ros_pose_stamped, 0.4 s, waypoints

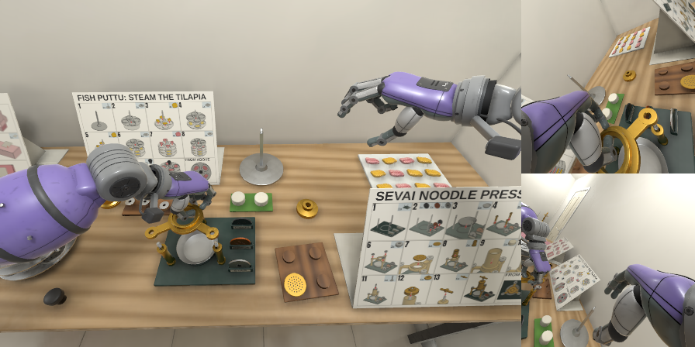R 449 -183 362, 32 38 -87, 56 66 50, 60, tips 15 10 124, 24 85 125, 7 85 125, -10 40 66. L 399 147 153, -4 4 -100, -73 68 6, 4, tips 17 -33 107, 18 -59 109, 6 -45 63, -10 -43 56. Base. Head 0 48. Camera 99 0 621, 67 0 -74, 0 -100 0
right_pose: {position: {x: 0.4494, y: -0.1828, z: 0.3621}, orientation: {x: 0.333, y: 0.907, z: 0.244, w: 0.088}}
right_gripper: {position: 0.0599}
right_thumb: {thumb_x: 0.0151, thumb_y: 0.0097, thumb_z: 0.1244}
right_index: {index_x: 0.0239, index_y: 0.0846, index_z: 0.1255}
right_middle: {middle_x: 0.0065, middle_y: 0.0846, middle_z: 0.1254}
right_ring: {ring_x: -0.0100, ring_y: 0.0400, ring_z: 0.0660}
left_pose: {position: {x: 0.3987, y: 0.1472, z: 0.1527}, orientation: {x: 0.399, y: -0.916, z: -0.028, w: 0.012}}
left_gripper: {position: 0.0044}
left_thumb: {thumb_x: 0.0168, thumb_y: -0.0327, thumb_z: 0.1070}
left_index: {index_x: 0.0183, index_y: -0.0595, index_z: 0.1091}
left_middle: {middle_x: 0.0062, middle_y: -0.0446, middle_z: 0.0629}
left_ring: {ring_x: -0.0101, ring_y: -0.0427, ring_z: 0.0559}
base: {forward: 0.0000, left: 0.0000, turn_left: 0.000}
head: {pan: -0.001, tilt: 0.838}

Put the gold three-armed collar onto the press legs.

right_pose: {position: {x: 0.4491, y: -0.1830, z: 0.3622}, orientation: {x: 0.333, y: 0.907, z: 0.244, w: 0.088}}
right_gripper: {position: 0.0595}
right_index: {index_x: 0.0239, index_y: 0.0848, index_z: 0.1255}
right_ring: {ring_x: -0.0100, ring_y: 0.0403, ring_z: 0.0657}
left_pose: {position: {x: 0.3960, y: 0.1462, z: 0.1324}, orientation: {x: 0.377, y: -0.926, z: -0.032, w: 0.011}}
left_gripper: {position: 0.0000}
left_thumb: {thumb_x: 0.0181, thumb_y: -0.0512, thumb_z: 0.0942}
left_index: {index_x: 0.0216, index_y: -0.0408, index_z: 0.0958}
left_ring: {ring_x: -0.0101, ring_y: -0.0427, ring_z: 0.0558}
base: {forward: 0.0001, left: -0.0001, turn_left: 0.000}
head: {pan: -0.001, tilt: 0.837}
